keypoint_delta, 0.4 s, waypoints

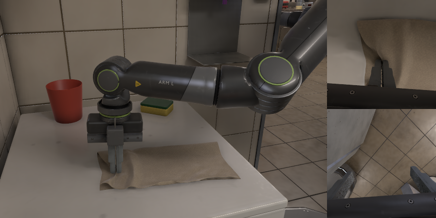R 501 362 1641, 0 100 0, 46 0 89, 110. L -104 372 546, -5 100 -1, 99 5 15, 2. Camera 386, 0 39 92, 100 0 0

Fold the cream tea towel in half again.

R500500500500500500500499500 L489501499538500505469498495
